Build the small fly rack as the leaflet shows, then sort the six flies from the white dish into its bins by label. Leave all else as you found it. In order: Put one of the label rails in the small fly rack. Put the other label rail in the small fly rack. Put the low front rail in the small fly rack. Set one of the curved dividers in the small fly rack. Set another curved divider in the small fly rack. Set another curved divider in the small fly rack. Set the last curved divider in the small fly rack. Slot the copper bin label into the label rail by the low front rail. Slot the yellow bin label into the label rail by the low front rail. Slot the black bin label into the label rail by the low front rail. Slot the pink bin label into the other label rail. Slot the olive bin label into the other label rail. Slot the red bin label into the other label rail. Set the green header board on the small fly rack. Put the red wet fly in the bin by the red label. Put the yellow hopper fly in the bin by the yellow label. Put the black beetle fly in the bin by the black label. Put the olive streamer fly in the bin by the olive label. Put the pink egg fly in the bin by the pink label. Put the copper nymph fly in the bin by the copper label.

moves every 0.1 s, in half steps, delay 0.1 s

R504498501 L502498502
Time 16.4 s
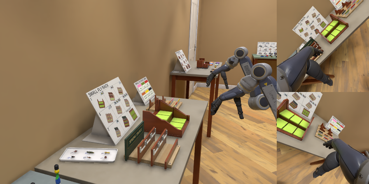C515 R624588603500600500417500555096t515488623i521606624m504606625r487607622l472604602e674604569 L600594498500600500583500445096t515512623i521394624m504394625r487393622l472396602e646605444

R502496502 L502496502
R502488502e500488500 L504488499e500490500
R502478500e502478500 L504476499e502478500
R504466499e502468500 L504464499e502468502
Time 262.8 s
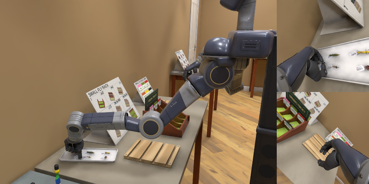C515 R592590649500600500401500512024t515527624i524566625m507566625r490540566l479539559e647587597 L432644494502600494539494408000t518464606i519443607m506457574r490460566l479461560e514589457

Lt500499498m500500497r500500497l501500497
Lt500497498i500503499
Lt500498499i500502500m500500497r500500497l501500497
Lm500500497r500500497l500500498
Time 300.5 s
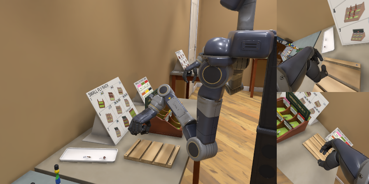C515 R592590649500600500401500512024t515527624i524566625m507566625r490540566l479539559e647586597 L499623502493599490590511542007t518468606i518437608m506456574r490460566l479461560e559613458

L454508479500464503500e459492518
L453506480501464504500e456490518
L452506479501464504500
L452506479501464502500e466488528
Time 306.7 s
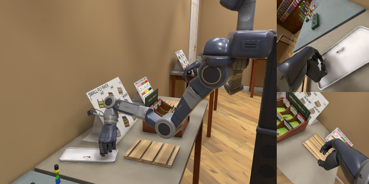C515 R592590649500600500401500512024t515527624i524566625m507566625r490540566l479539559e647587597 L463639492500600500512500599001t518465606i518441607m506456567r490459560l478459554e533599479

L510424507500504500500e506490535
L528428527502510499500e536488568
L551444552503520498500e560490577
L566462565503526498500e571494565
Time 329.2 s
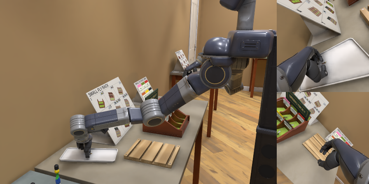C515 R592590649500600500401500512024t515527624i524566625m507566625r490540566l479539559e647586597 L442644499500600504509504400005t518468606i518439608m507457569r490459562l478460556e516585479

L509500498t500496500i501504500m500500505r500500504l501501504
Lt500496500i501505500
L504502499
Lt500498500i500505500
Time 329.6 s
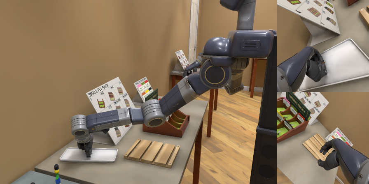C515 R592590649500600500401500512024t515527624i524566625m507566625r490540566l479539559e647586597 L443644499500600504509504400000t518464606i519443608m507457573r490460565l479461559e517586479

Li500504500
Lt500499500i500504500
Lt500501500i500501500
Lt500499499i500502499m500500498r500500498l500499498
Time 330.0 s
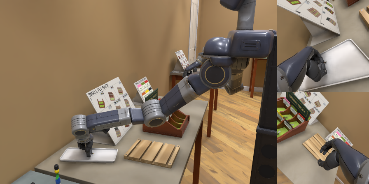C515 R592590649500600500401500512024t515527624i524566625m507566625r490540566l479539559e647586597 L444644499500600504509504400000t518463606i519447608m507457574r490459566l479461560e517586479

Lm500500497r500500497l501500497
Lt500497499i500503499m500500497l501500497
Lm500500497r500500497l501500497
Lm500500497r500500497
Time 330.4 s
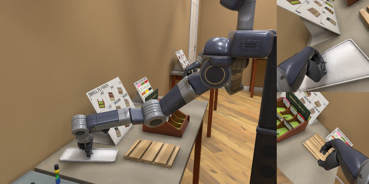C515 R592590649500600500401500512024t515527624i524566625m507566625r490540566l479539559e647586597 L444644499500600504509504400000t518463606i519447608m507457571r490460563l479461557e517586479

L502498496i501503499m500500497l500499498
L502494496m500500497r500499498
L500486497
L500480497i500504498m500499498r499499498l500499499
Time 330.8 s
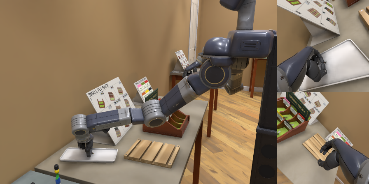C515 R592590649500600500401500512024t515527624i524566625m507566625r490540566l479539559e647586597 L444644499500600504509503400000t518463606i519447608m507456567r490459560l479460554e517586480

hold
hold
hold
L500498497
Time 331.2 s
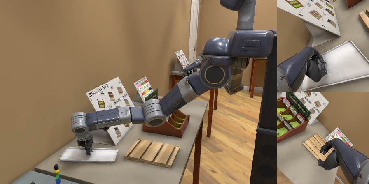C515 R592590649500600500401500512024t515527624i524566625m507566625r490540566l479539559e647586597 L444642499500600504509504400000t517463606i519447608m507456565r490459559l479459553e517586480

L500496497
L500490497
L502482499
L500468500
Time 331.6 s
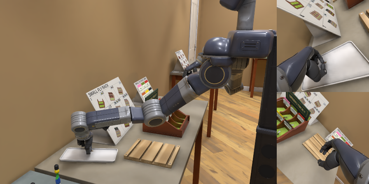C515 R592590649500600500401500512024t515527624i524566625m507566625r490540566l479539559e647586597 L444640498500600504509504400000t517463606i519447608m507456565r490459559l479459553e517586480

L504454502e499490518
L522440509
L544432519500500503500
L567442533
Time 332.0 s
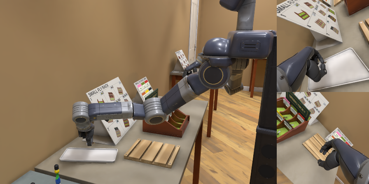C515 R592590649500600500401500512024t515527624i524566625m507566625r490540566l479539559e647587597 L446629500499600504509504400000t517463606i519447608m507456565r490459559l479459553e518585484

L586462541500498503500
L595476544498498504500
L598480544e588536527
L600482543498500501500e587532520
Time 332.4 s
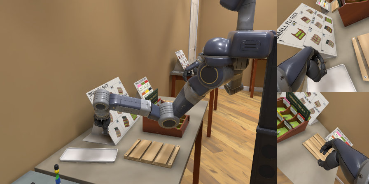C515 R592590649500600500401500512024t515527624i524566625m507566625r490540566l479539559e647587597 L465621510495600502510503401000t517463606i519447608m507456565r490459559l479459553e534593493

L600486543500498503500e588534507
L598488544500498503500e588532494
L596488545500498503500e582528483
L595488544498500501500e576526475
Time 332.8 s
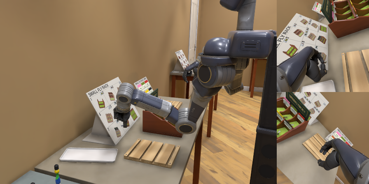C515 R592590649500600500401500512024t515527624i524566625m507566625r490540566l479539559e647586597 L489617521492600501511502401000t517463606i519447608m507456565r490459559l479459553e559602493

L594488542498500504500e569524469
L595488544e564522462
L596486545500498503500e556520458
L596484545500498503500e546516458
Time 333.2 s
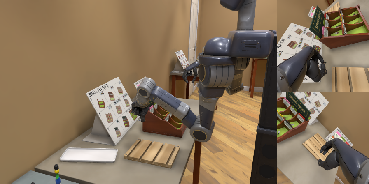C515 R592590649500600500401500512024t515527624i524566625m507566625r490540566l479539559e647587597 L508615530489599500512501401000t517463606i519447608m507456565r490459559l479459553e570607487

L596484545500500503500e537512462
L595484547498500504500e530506470
L594486545498498504500e526504478
L595492544500498503500e524504479
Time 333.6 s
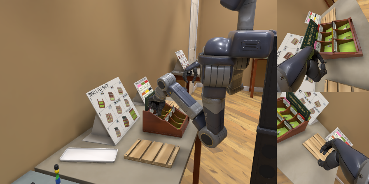C515 R592590649500600500401500512024t515527624i524566625m507566625r490540566l479539559e647586597 L531611542486599498513500401000t517463606i519447608m507456565r490459559l479459553e581610477

L595498544500498503500
L591514542500500503500
L579534536500500503500
L547556520
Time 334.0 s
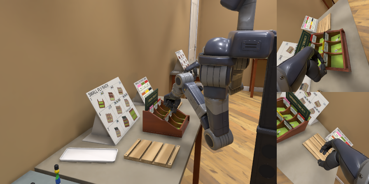C515 R592590649500600500401500512024t515527624i524566625m507566625r490540566l479539559e647587598 L549613551483599498514500401000t517463606i519447608m507456565r490459559l479459553e583610473

L515570504e467514445
L499560496
L496538495
L500518497501500502500
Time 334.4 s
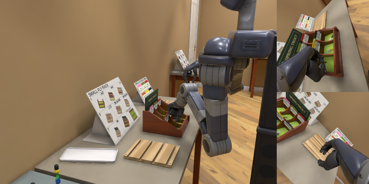C515 R592590649500600500401500512024t515527624i524566625m507566625r490540566l479539559e647586597 L552626553483599497514500401000t517463606i519447608m507456565r490459559l479459553e579613463

hold
L500498497500500500500
L500498497
hold
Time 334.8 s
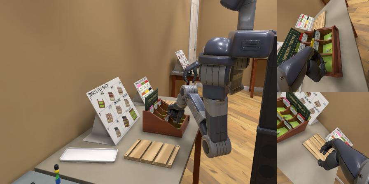C515 R592590649500600500401500512024t515527624i524566625m507566625r490540566l479539559e647586597 L553627553483598497514500401000t517463606i519447608m507456565r490459559l479459553e578613461

hold
L500504497
L502510496
L503520498
L502526496
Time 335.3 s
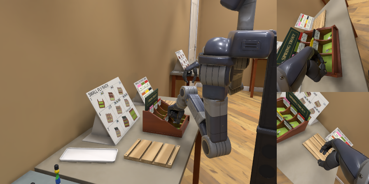C515 R592590649500600500401500512024t515527624i524566625m507566625r490540566l479539559e647586597 L553629553483598497514500401000t517463606i519447608m507456565r490459559l479459553e577613460

L504522495
L503514498t501498499i501503498
L502508499t500499500i500501500
L500504497t500501500i500499500
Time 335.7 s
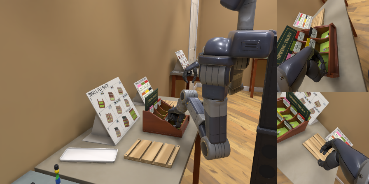C515 R592590649500600500401500512024t515527624i524566625m507566625r490540566l479539559e647586597 L553633552483598497514500401000t518463606i519447608m507456565r490459559l479459553e575613458

Lt500502500i500498500
L500500497t500504500i500496500
Lt500506501i499491500m500500502r500500501l500500501
Lt500503500i499493500m500501505r500502503l500501504
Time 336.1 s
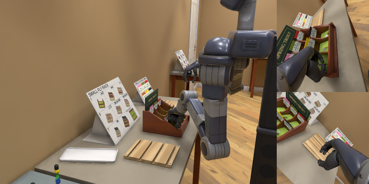C515 R592590649500600500401500512024t515527624i524566625m507566625r490540566l479539559e647586597 L553634552483598497514500401001t518466606i519444608m507455566r490459559l479459553e575613457

Lm500500506r501502504
Lm499500505l501501504
Lm499500504r500500502
L500496497m500500502r500500502l500500502
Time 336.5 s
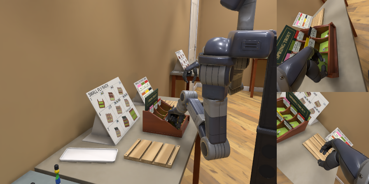C515 R592590649500600500401500512024t515527624i524566625m507566625r490540566l479539559e647586597 L553634552483598497514500401006t518468606i518438608m507456571r490461562l478460557e575613457

L500488497m500500502
L498480497m500500501r500500502l500500501
L499484498e490502507
Lr500499501e481502502
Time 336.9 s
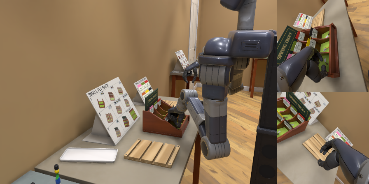C515 R592590649500600500401500512024t515527624i524566625m507566625r490540566l479539559e647586597 L553632552483598497514500401006t518468606i518438608m506456574r490461565l478461559e576613458

hold
Le489500498
hold
Le486502498
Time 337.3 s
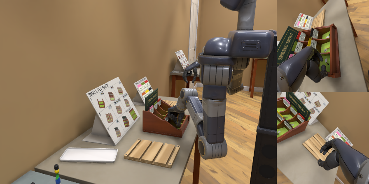C515 R592590649500600500401500512024t515527624i524566625m507566625r490540566l479539559e647586597 L553631553482598497514500401006t518468606i518438608m506456574r490460566l479461559e572614458

hold
Le486500498
hold
Le487500500
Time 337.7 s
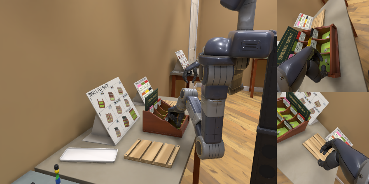C515 R592590649500600500401500512024t515527624i524566625m507566625r490540566l479539559e647586597 L553631553483598497514500401006t518468606i518438608m506456574r490460566l479461559e569614458

hold
Le487502500
hold
Le484500499
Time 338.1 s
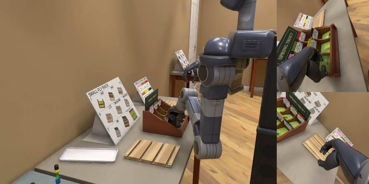C515 R592590649500600500401500512024t515527624i524566625m507566625r490540566l479539559e647587597 L553631553482598497514500401006t518468606i518438608m506456574r490460566l479461559e567614458

Le480498500
Le482498499
Le482500499
Le480500500
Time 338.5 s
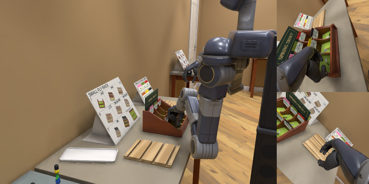C515 R592590649500600500401500512024t515527624i524566625m507566625r490540566l479539559e647586597 L553631553483598497514500401006t518468606i518438608m506456574r490460566l479461559e563613457

Le477498500
Le474496499
Le472496499
Le466496501
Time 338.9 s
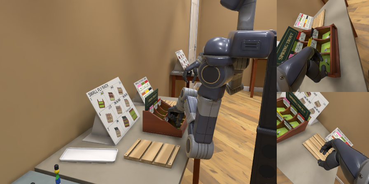C515 R592590649500600500401500512024t515527624i524566625m507566625r490540566l479539559e647586597 L553631553483598497514500401006t518468606i518438608m506456574r490460566l479461559e559613457

L500498497e457492502
Le448488501
Le441484504
Le432478506
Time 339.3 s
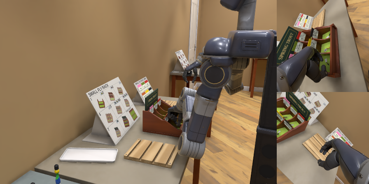C515 R592590649500600500401500512024t515527624i524566625m507566625r490540566l479539559e647586597 L553631553482598498514500401006t518468606i518438608m506456574r490460566l479461559e550611457

Le426472511
L500492497t500505501i499495500e428468514
L501466494e448472521
L496442485502498499500t500504500e470482517
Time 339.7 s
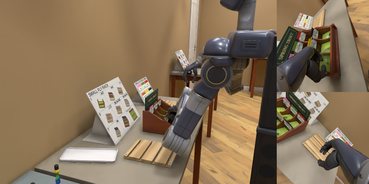C515 R592590649500600500401500512024t515527624i524566625m507566625r490540566l479539559e647587597 L553631552482598498514500401007t518469607i518437608m506456574r490460566l479461559e535605460

L480440457502490496500i500499499
L461450432502484496500
L453458417500482497500
L450462413500480497500e517508432
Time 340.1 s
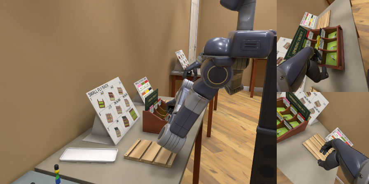C515 R592591650500600500401500512024t515527624i524566625m507566625r490540566l479539559e647587597 L548619544485599498521501402013t518473607i517434608m506456574r490460566l479461559e533604456

L447464412502480496500e517502430
L447466412502480496500e517498430
L450466413500478497500e517494435
L453466413500478497500e516490438
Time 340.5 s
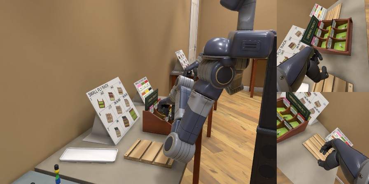C515 R592590649500600500401500512024t515527624i524566625m507566625r490540566l479539559e647587597 L537611526488599498535502406013t518473607i517434607m506456574r490460566l479461559e537605440

L453466413500480497500
L450466413500480497500
L451468414500480497500
L451470417502480496500
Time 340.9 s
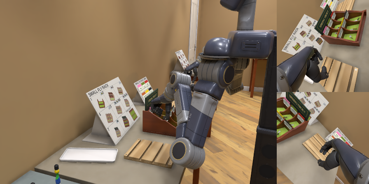C515 R592590649500600500401500512024t515527624i524566625m507566625r490540566l479539559e647587598 L525602505491600497551502414013t518473607i517434607m506456574r490460566l479461559e544602423

L448468417502480496500
L447466415502480496500
L449466415500480497500
L451466414500478497500
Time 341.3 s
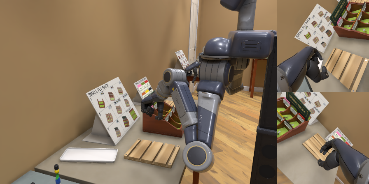C515 R592590649500600500401500512024t515527624i524566625m507566625r490540566l479539559e647587598 L515596489494600498562503422013t518473607i517434607m506456574r490460566l479461559e549600417

L451468417502478496500e505474464
L452470419502480496500
L452470416502480496500
L451472414502480496500
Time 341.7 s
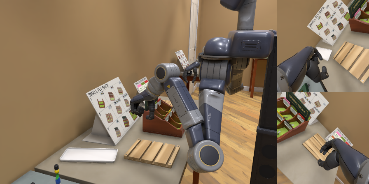C515 R592590649500600500401500512024t515527624i524566625m507566625r490540566l479539559e647586597 L503588469497600499575502434013t518473607i517434607m506456574r490460566l479461559e551594408

L455478419500482497500
L463488430500484497500
L476500451500488497500
L487510472500492500500
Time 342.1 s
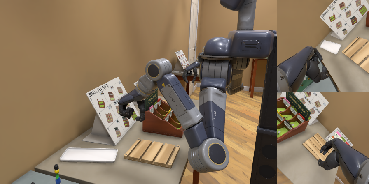C515 R592590649500600500401500512024t515527624i524566625m507566625r490540566l479539559e647586597 L494584454500600500583500444013t518473607i517434607m506456574r490460566l479461559e552591404

hold
L500502497
hold
hold
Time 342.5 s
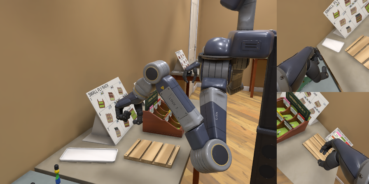C515 R592590649500600500401500512024t515527624i524566625m507566625r490540566l479539559e647586597 L492585450500600500585500447013t518473607i517434607m506456574r490460566l479461559e553592405

hold
hold
hold
hold
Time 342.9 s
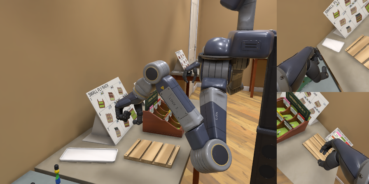C515 R592590649500600500401500512024t515527624i524566625m507566625r490540566l479539559e647586597 L492585450500600500585500447013t518473607i517434607m506456574r490460566l479461559e553592405

hold
hold
hold
hold
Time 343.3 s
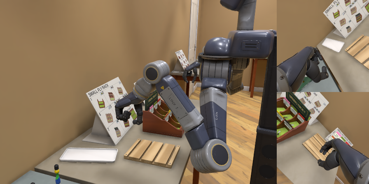C515 R592590649500600500401500512024t515527624i524566625m507566625r490540566l479539559e647586597 L492585450500600500585500447013t518473607i517434607m506456574r490460566l479461559e553592405

done
